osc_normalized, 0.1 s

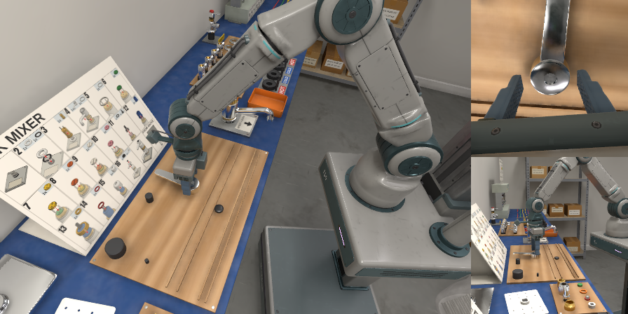R 577 -4 38, 0 0 -100, -14 -99 0, 63. Camera 499 431 641, -6 -66 -75, -100 -1 9

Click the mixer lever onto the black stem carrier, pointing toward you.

[0.000, 0.000, -0.033, 0.000, 0.000, 0.000, -0.15]
